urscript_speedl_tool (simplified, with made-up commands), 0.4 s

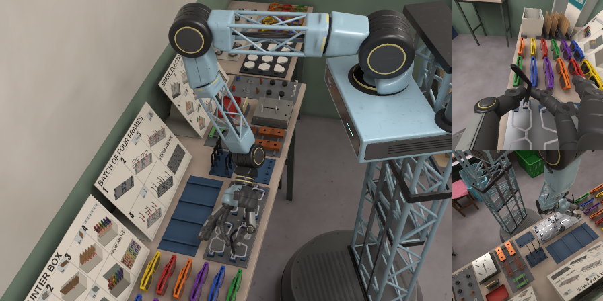R -66 1281 878, -23 57 -79, -96 0 28, 3, tips 0 -14 176, 30 95 176, 0 13 178, -30 95 176. Camera 1390, -5 71 71, 100 7 0

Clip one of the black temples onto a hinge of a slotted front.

speedl(in_tool([-0.001, 0.000, 0.004, -0.04, -0.01, -0.02]), a=5)
rq_move(255)
set_thumb([0.000, 0.000, 0.000])
set_index([0.000, 0.000, 0.000])
set_middle([0.000, 0.000, 0.000])
set_ring([0.000, 0.000, 0.000])
